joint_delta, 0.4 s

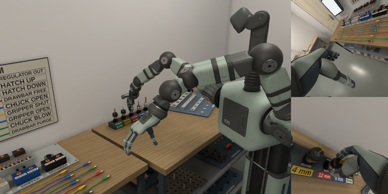R joints 140 46 -30 78 31 -11 22, 350 -714 945, -1 1 -100, -5 -100 -1, 41, tips 12 12 105, 20 66 105, 5 66 105, -8 34 55. L joints 153 1 32 91 32 -25 0, 570 72 1155, 0 0 -100, -100 0 0, 81, tips 13 10 103, 18 -89 104, 3 -89 105, -11 -90 102. Torso joints 743. Base. Camera 804 720 1579, -34 -87 -35, -93 37 -3

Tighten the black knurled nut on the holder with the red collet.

R666583273510069492011501t500499500i500500500r500500500 L498499499497500499499500 B500500500
